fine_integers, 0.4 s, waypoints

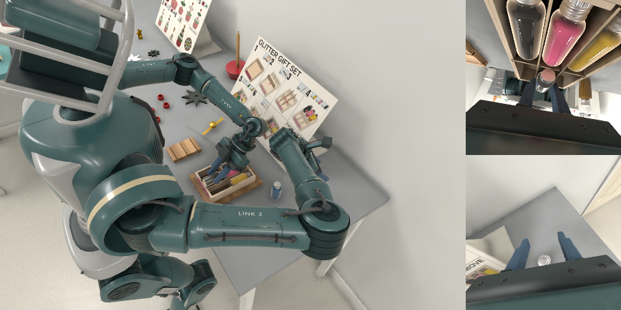R 562 -188 119, 61 -22 -76, -34 -94 0, 56. L 293 -7 61, -71 0 -71, 0 -100 -1, 29. Base. Camera 55 -528 868, 32 54 -78, 86 -51 0
56214,-18802,11862,27988,-4835,10362,5637,29327,-667,6076,-29008,-100,11977,2935,0,0,0

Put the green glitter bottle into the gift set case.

56215,-18801,11862,27989,-4835,10362,5637,29370,-659,5823,-29009,-105,11984,2435,-13,19,1
